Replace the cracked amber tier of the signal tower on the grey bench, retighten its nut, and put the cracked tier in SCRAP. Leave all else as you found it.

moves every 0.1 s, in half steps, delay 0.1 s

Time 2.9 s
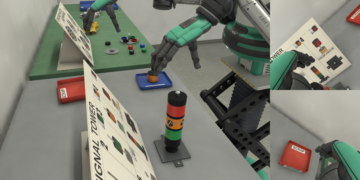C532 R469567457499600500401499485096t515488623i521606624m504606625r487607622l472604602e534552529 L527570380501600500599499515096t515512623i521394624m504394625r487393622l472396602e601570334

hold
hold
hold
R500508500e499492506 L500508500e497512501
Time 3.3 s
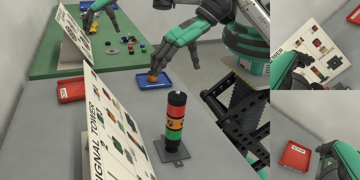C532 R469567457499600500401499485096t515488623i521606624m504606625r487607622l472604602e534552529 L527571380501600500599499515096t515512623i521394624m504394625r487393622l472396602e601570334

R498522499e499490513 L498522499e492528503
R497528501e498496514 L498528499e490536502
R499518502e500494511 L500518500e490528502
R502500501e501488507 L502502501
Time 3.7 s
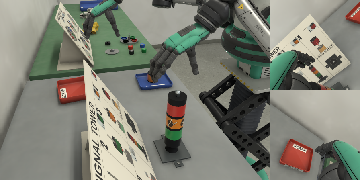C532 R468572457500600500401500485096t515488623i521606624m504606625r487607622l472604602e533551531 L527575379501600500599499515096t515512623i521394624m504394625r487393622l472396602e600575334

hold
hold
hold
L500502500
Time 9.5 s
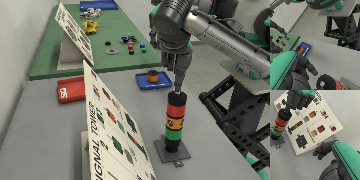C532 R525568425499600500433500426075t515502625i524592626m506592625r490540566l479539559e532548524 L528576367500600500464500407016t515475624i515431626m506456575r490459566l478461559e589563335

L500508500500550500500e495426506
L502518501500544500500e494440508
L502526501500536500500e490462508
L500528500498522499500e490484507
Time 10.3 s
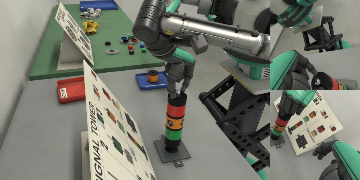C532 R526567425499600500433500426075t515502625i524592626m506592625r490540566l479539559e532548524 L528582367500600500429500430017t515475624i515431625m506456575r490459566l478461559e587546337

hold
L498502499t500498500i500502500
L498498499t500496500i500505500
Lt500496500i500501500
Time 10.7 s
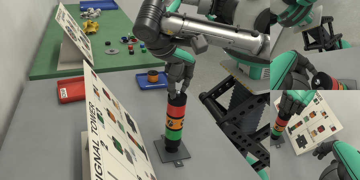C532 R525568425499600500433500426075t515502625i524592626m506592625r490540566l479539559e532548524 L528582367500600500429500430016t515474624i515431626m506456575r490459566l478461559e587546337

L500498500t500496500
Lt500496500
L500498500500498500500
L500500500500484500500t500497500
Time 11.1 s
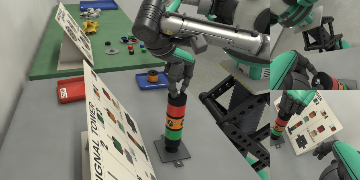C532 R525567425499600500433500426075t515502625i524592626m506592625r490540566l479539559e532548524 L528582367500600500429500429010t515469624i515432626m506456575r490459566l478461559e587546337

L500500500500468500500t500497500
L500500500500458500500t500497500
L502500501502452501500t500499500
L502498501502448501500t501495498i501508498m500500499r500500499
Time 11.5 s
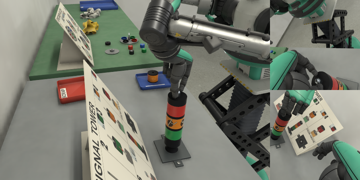C532 R525567425499600500433500426075t515502625i524592626m506592625r490540566l479539559e532548524 L528582367500600500449500414008t515467624i515432626m506456575r490459566l478461559e590547335

L502498501500446500500t502488496i502514496m500500497r500500497l501499498
L502500501500434500500t502482493i502518494
L502498501500422500500t502483494m500500497r500500497l501499497
L504498502501408503500i501511497m500500497r500500497
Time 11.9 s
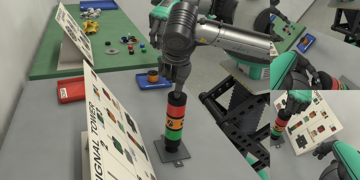C532 R525568425500600500433500426075t515502625i524592626m506592625r490540566l479539559e532548524 L528582367501600500493500400002t513465623i516441623m507456572r490459564l479460557e600549331

L503498503501396503500t504485495m500500497l500500498
L501498503501390503500t505485495m500500497r500500497l500500498
L499498502500390500500t506484495i502511496m500500497l500500498
L499498502500390500500m500500497r500500497l500499498
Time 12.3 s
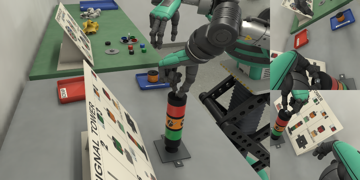C532 R526567425499600500433500426075t515502625i524592626m506592625r490540566l479539559e532548524 L528582367501600500566499424000t512464623i516441624m507456569r490459561l479460555e618553328

L499500502501390503500
L499500502501390503500t506484495i502512496m500500497r500499497l500499498
L499500502499390502500
L499500502498388499500
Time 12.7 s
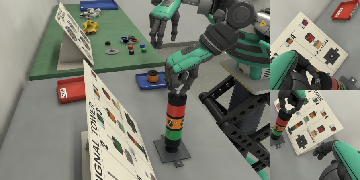C532 R526567425499600500433500426075t515502625i524592626m506592625r490540566l479539559e532548524 L528581367501600501600499507000t513463623i517441624m507456565r490459557l478459552e624554328

Re499500502 L497500501500388500500m500499498r499499499l500499499e426470504
L497502501497390501500
L498500499497392501500
L497502501498400499500e403464526
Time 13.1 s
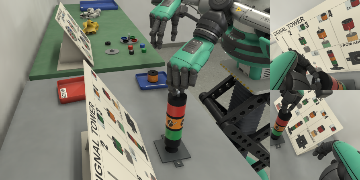C532 R526567425499600500433500426075t515502625i524592626m506592625r490540566l479539559e532547524 L528581367499600501562500578000t513463623i517441624m507455563r490458556l478458551e607548330

L498502499499416497500
L498502499497450497500e452480518
hold
hold
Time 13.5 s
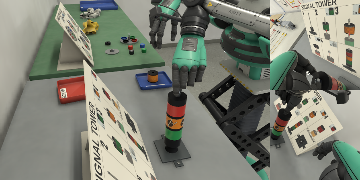C532 R525567425499600500433500426075t515502625i524592626m506592625r490540566l479539559e532547524 L528581367500600500527500596000t513463623i517441624m507455563r490458556l478458551e596544333

hold
Lt505489496i501509496r500499499
L501502498500506500500t501496499i500503499r500499500
L501502498500530500500t500501500i500499500r500501500
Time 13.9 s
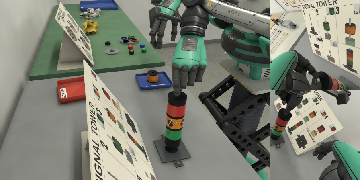C532 R525567425499600500433500426075t515502625i524592626m506592625r490540566l479539559e532547524 L528581367500600500527500596000t513463623i517441624m507455563r490457556l478458551e596543334

L499500497500558500500t500501500i500499500r500501500
L499500497498586499500t500502500i500498500
L501500498498606499500t500502500i500498500
L503498499498614499500i500498500
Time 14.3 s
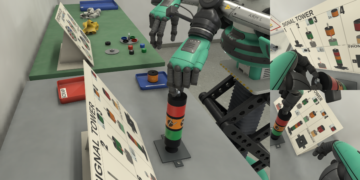C532 R525567425500600500433500426075t515502625i524592626m506592625r490540566l479539559e532548524 L528581367501600500577499564005t514467624i517438624m507455563r490458556l478458551e611549329

L503498499500614500500i500499500
L500498500499614502500t500502499i500501500m500500502r500500502l500501501
L498498499501612503500t501504500i499500501m500501506r500501504l500500503
L500498500501610503500i499499501m500502507r500501503l500501504
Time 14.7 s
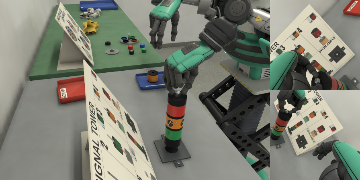C532 R525567425499600500433500426075t515502625i524592626m506592625r490540566l479539559e532548524 L528581367501600499600499495006t513468623i516438624m507455564r490458557l478458552e623554328

L500500500501610503500t501503501i499498501m500501507r500501506l501502506
L498500499500612500500i499498500m499499504
Re499500502 L498500499500614500500m499499503r500500504l500501502e436478502
L500498500502616501500t501500500m500500502r500500502l500500502
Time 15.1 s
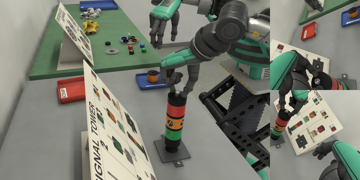C532 R525567425499600500433500426075t515502625i524592626m506592625r490540566l479539559e532547524 L528582367500600499555499416011t514471624i515435625m506456572r490460564l478460558e617552328

L500496500500614500500m500500502r500500502
L499500502501606498500m500500502r500500502e409478518
L499500502501592498500
L502504501500560500500l501501500
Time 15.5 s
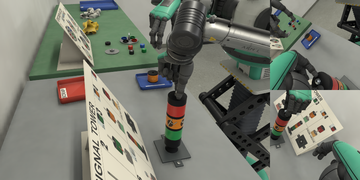C532 R525567425499600500433500426075t515502625i524592626m506592625r490540566l479539559e532547524 L528581367500600500481500402011t515471624i515435625m506456574r490460566l478460559e599548332

L502510501
L502508501498506499500
hold
hold
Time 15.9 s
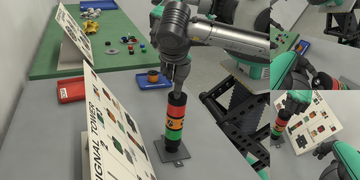C532 R526567425499600500433500426075t515502625i524592626m506592625r490540566l479539559e532547524 L528582368499600500470500405011t515472624i515435625m506456574r490460566l479461559e597548333

hold
L501502498t500496500i500503500
L501498498500498500500
Lt500496500
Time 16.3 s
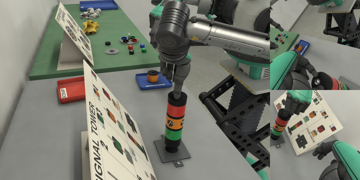C532 R525568425500600500433500426075t515502625i524592626m506592625r490540566l479539559e532547524 L528582368500600500470500405009t515470624i515436625m506456574r490460566l479461559e597548333

L500498500t500496500i501504500
L500498500500498500500t500496500
L500498500500494500500t500501500i501504500
L502498501500486500500i500504500
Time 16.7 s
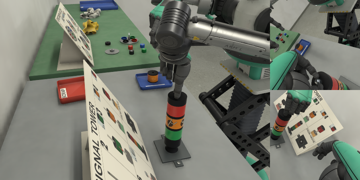C532 R525567425499600500433500426075t515502625i524592626m506592625r490540566l479539559e532547524 L528582367500600500473500404004t515467625i516440625m506456574r490460566l479461559e597548332

L502498501500472500500i500502500
L500498500500446500500t500494499i500503499e544502485
L500500500500420500500t501489497i501506497m500500497r500500497l500499498
L501500498500402500500t501488497i501509497l501500497
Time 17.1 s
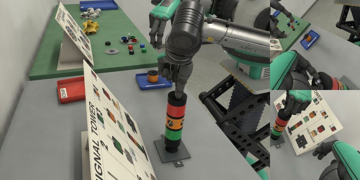C532 R525567425500600500433500426075t515502625i524592626m506592625r490540566l479539559e532547524 L528581367500600499503499400004t515467624i516442625m506456574r490460566l479461559e603549331

L501500498502390501500t501488497i501510497m500500497r500500497
L500498500501386503500m500500497r500500497l501500498
L500498500499386502500t502490497i502511496m500500497r500500497l500500498
L500500500499388502500m500500497l500500498
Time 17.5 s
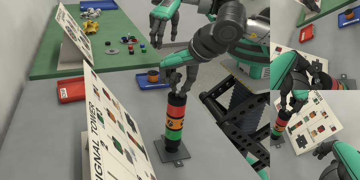C532 R525568425500600500433500426075t515502625i524592626m506592625r490540566l479539559e532547524 L528581367501600499575499434002t515465624i516441625m506456570r490460562l479461556e620553328

L500500500501388503500m500500497r500500497l500500498
L500500500502390501500
L500498500500390500500m500500497r500499497l500499498
L500500500498388499500
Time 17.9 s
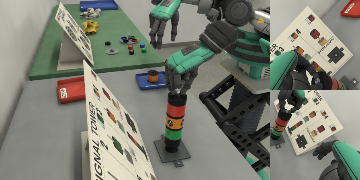C532 R525567425499600500433500426075t515502625i524592626m506592625r490540566l479539559e532547524 L528581367501600501598499522002t515465624i516441625m506456567r490460559l479461553e622553328

Re499500502 L500500500497386501500t501491497i501510496m500500497l500499498e413464509
L500498500498386499500
L500498500498386499500m500499498r500499499l500499499
L501500503498396499500e406454534
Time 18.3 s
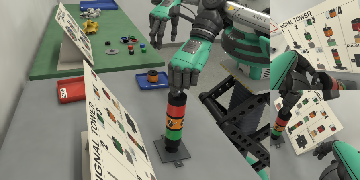C532 R525568425499600500433500426075t515502625i524592626m506592625r490540566l479539559e532547524 L528581367500600501557499582002t515466624i516442625m506456564r490459557l478460552e608547330

L501500503499410497500e434424540
L502498501499440497500r499499499l500499499e461436533
L503496499496474498500
Lt501492498i501508498r499499499
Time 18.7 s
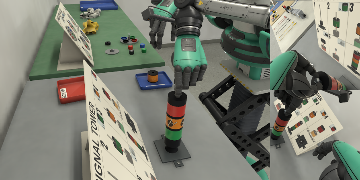C532 R525568425500600500433500426075t515502625i524592626m506592625r490540566l479539559e532547524 L528582367499600500505500600002t515465624i516441625m506455563r490458556l478458551e594536336

Lt501495499i501507498
Lt501497499i501504499m500501501r500499501l501501501
Lm500501502r500500502l501501502
Lt500496499m500501503r500500503l501501503
Lr500501502
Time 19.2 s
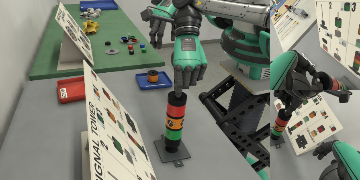C532 R525567425499600500433500426075t515502625i524592626m506592625r490540566l479539559e532547524 L528581367500600500504500600003t516466624i516441625m506456564r490457557l478459551e593535337

L502498501
hold
hold
Lt500497499i500503499e504492500
L500498500500506500500t500499500i500501500
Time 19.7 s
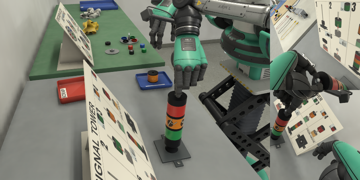C532 R525568425500600500433500426075t515502625i524592626m506592625r490540566l479539559e532547524 L528581367500600500504500600003t515466624i516441625m506456566r490458559l479459553e593534337

L500498500500528500500t500501500i500499500e525490494
L502498501500554500500t500502500i500499500
L502496501500580500500t500502500i500498500
L500498500500598500500t500503500i500497500
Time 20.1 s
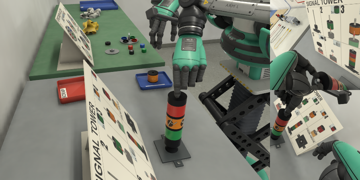C532 R525568425500600500433500426075t515502625i524592626m506592625r490540566l479539559e532547524 L528581367500600500525500597005t515467624i516440625m506456566r490458559l479459553e598534335

L501498498500606500500t500503500i500497500
L503498499500608500500
L502498501499608502500m500501503r500501503l500501502
L500498500501608503500t500501500i499499500m500502504r500502503l500502503
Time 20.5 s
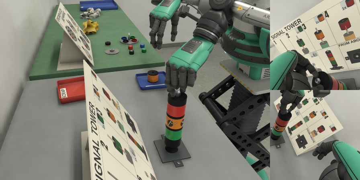C532 R525567425500600500433500426075t515502625i524592626m506592625r490540566l479539559e532547524 L528581367501600500591499542010t515470624i516436625m506456566r490458559l479459553e620551328

L500500500502608501500m500502504r500502504
L500500500502606501500m500501503r500501503l501501503
L498500499502606501500m500500502
L498498499502608501500m500500502r500500502
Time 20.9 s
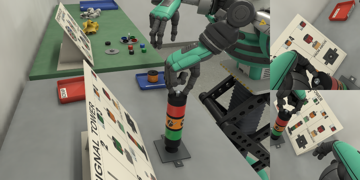C532 R525567425499600500433500426075t515502625i524592626m506592625r490540566l479539559e532547524 L528581367500600499593499463010t515471624i515435625m507458571r490460563l479461557e625555328

L500498500503608499500m500499502r500500502l500500502
L500500500501608498500e438458507
L499500502501608498500r500499501
L499498502501608498500m500499501e414450520
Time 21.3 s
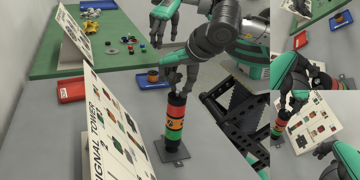C532 R525567425499600500433500426075t515502625i524592626m506592625r490540566l479539559e532547524 L528581367500600499546499411010t515471624i515435625m507458573r490460565l479462559e616549329

L502502501501608498500
L500498500500608500500m500499501
L499500502501608498500e415468538
L501500503499606497500
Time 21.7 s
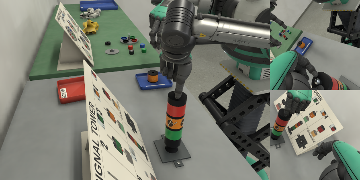C532 R525568425499600500433500426075t515502625i524592626m506592625r490540566l479539559e532547524 L528581367499600500458500409010t515471624i515435625m507457574r490460566l479461560e593539336

L502498501498596499500e440478536
L502502501496582498500e455464537
L500500500496548498500
L500498500498516499500e492482512
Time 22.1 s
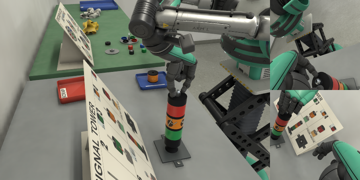C532 R525567425499600500433500426075t515502625i524592626m506592625r490540566l479539559e532547524 L528581367499600500411499454011t515471624i515435625m507456574r490460566l479461560e584534342

hold
hold
Lt500498500i500503500
Lt500496500i500505500
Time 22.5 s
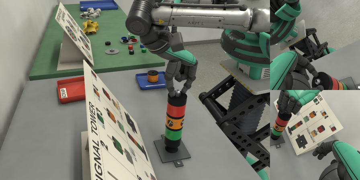C532 R525568425499600500433500426075t515502625i524592626m506592625r490540566l479539559e532547524 L528581367499600500410500457011t515471624i515435625m507456574r490460566l479461560e584533343

Lt500496500i500505500
L502500501501498498500t500496500i501505500
Lt500496500i501505500
L500500500500494500500t500501500i501505500
